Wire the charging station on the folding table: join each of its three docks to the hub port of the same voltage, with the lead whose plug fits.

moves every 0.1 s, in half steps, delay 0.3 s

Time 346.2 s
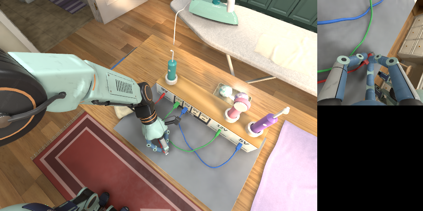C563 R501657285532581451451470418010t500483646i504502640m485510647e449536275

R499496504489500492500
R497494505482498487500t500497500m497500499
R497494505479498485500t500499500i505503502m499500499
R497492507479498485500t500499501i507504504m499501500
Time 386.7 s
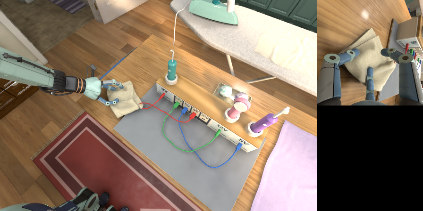C563 R446655349568569525562464431059t500462646i532519647m467519646e403535292

R492500501t500498500
R494500501
R494502499
hold
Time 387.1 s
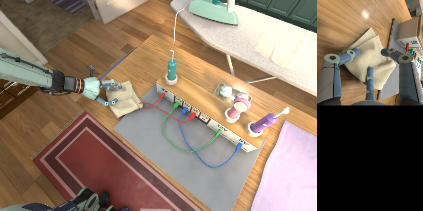C563 R444655349568569525562464431059t500462646i532519647m467519646e402535292

hold
Rt500498501
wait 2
R498500502m497498501
R496500503
hold
R496502503
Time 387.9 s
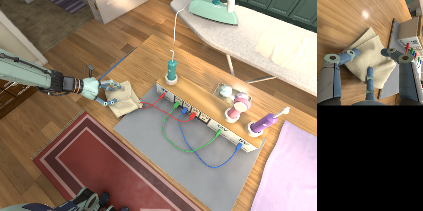C563 R444655349568569525562464431060t500462647i532519647m467519646e402535292

R494502503
hold
R494500503
Rm498499500
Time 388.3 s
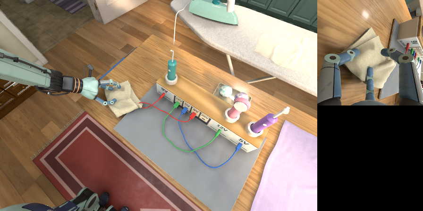C563 R443655349568569525562464431060t500462647i532519647m467519647e401535293

R494500503m498499499
hold
R494500503m498498499
hold
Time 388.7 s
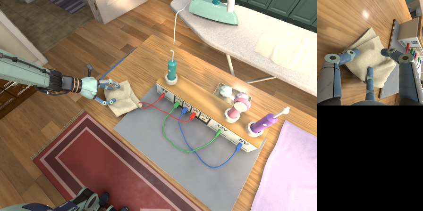C563 R442655350568569525562464431060t500462647i532519647m467519647e401535293

R494500503
Rm499499500
R496502503
R496502503m499499501
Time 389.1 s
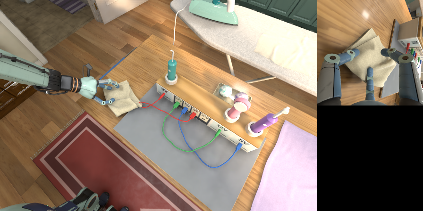C563 R441655350568569525562464431060t500462647i532519647m467519646e400535293

R494500503
hold
R496500501
R496500501
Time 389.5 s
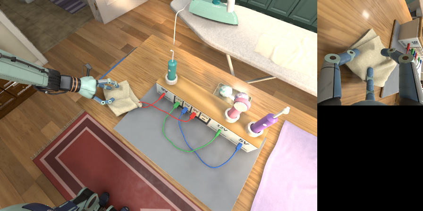C563 R441655350568569525562464431060t500462647i532519647m467519646e399536293

R496500501
R496500503
R494502503
hold
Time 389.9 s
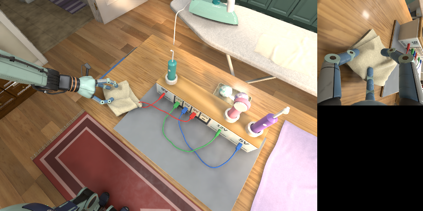C563 R440655351568569525562464431060t500462647i532519647m467519647e399536293

hold
Rm499498500
hold
hold
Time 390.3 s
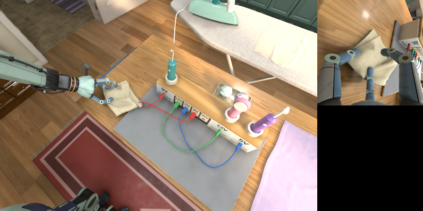C563 R439655351568569525562464431060t500462647i532519647m467519647e399536293

R498500500t500498500
R498498500
Rm500498499
R500498500
hold
R500498502
R500498502m499500500
hold
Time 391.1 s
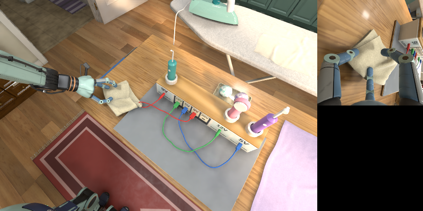C563 R439654351568569525562464431060t500461647i532519647m468518646e399535293

R500498500
Rm499501501
R500498500t500500499
R502498500t500501500m500501501
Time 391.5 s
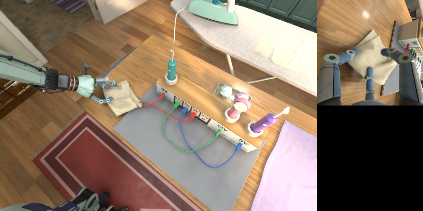C563 R439654351568569525562464431060t500461647i532519647m467518646e399535292

R502496500m501500500
R500494500
R500494500
R500492500
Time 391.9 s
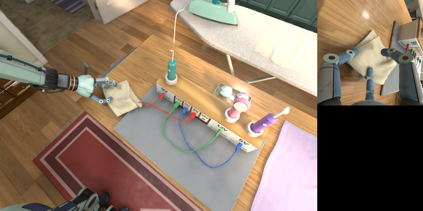C563 R439654351568569525562464431060t500462646i532519647m467519647e399535292

R500490500
R498486498
R490480500
R482474499
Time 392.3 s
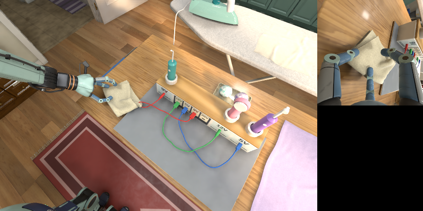C563 R439652351568569525562464431060t500462647i532519647m467519647e399533292

R469468495
R460464492
R473476496
hold
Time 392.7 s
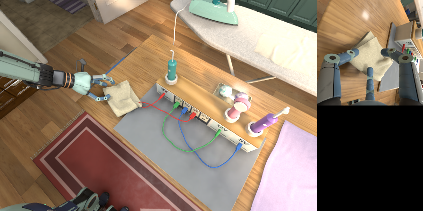C563 R436647351568569525562464431060t500462647i532519647m467519647e396529289

R502500500
hold
R500498498t500497500i503502500m498502500
R495490491
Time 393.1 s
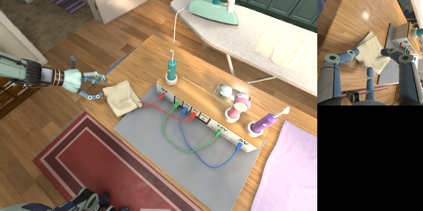C563 R432643350568569525562464431060t500462647i532519647m467519647e394526288

R493480483t500495500i505503500m495503500
R493476481
R493476481t500495500i505502500m495502500
R491476483i503502500
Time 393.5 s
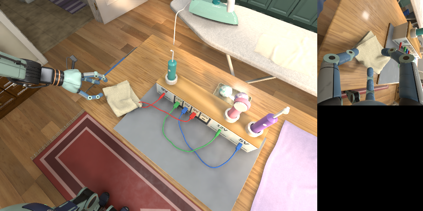C563 R431642349568569525562464431064t500459647i535520647m466520647e394524286

R491474481t500495500i504503500m495503500
R491474481i503502500
R493474481t500495500i505503500m495503500
R493476481
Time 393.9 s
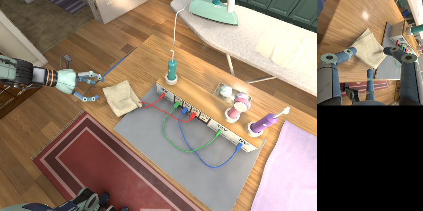C563 R429636345568569525563464431075t500454647i539523647m461522647e393518283

R493474481t500495500i505503500m496503500
R493474481m497502500
R493474481t500495500i505502500m495503500
R491476481
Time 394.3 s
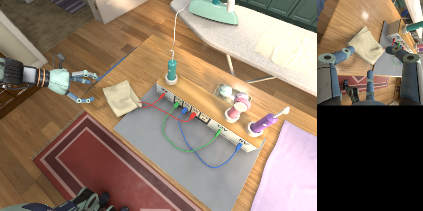C563 R428630340568569525563464431086t500449647i544526647m456525647e392512278

R491476481t500495500i505502500m495502500
R493476481i503502500
R495474481t500495500i504503500m496502500
R493474481t500496500i503502500m497502500
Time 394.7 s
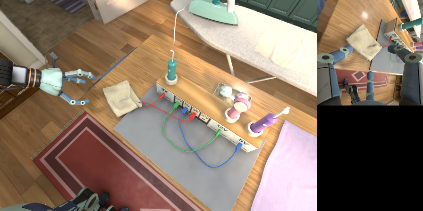C563 R426625336568569525563464431096t500444647i548528647m451528647e391507274

R493474481t500495500i504502500m496503500
R491474481t500496500i504502500m496502500
R491474481t500496500i504502500m496502500
R493474481t500496500i504502500m496502500
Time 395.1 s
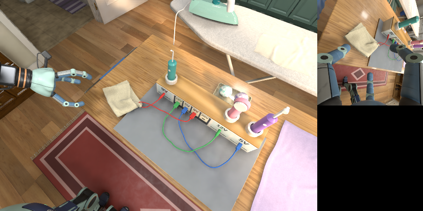C563 R424619332568569525563464431106t500439647i553530647m447530647e391502269

R493476483
R496486488
hold
hold
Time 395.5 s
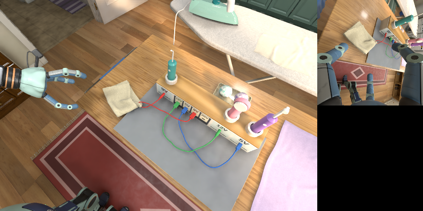C563 R423614328568569525563464431116t500434647i557533647m443533647e391498263

R500500502
hold
hold
hold
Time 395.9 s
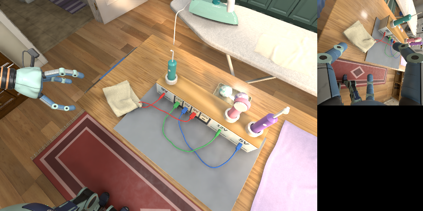C563 R422612327568569525562464431118t500433647i558533647m442533647e391498263

hold
hold
hold
hold
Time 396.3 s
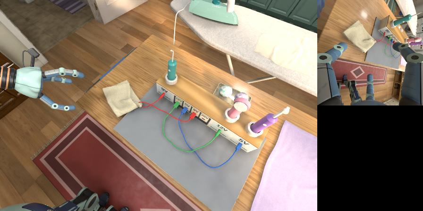C563 R422612327568569525562464431118t500433647i558533647m442533647e391498263

hold
hold
hold
hold
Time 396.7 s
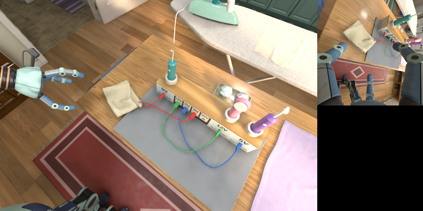C563 R422612327568569525562464431118t500433647i558533647m442533647e391498263

done
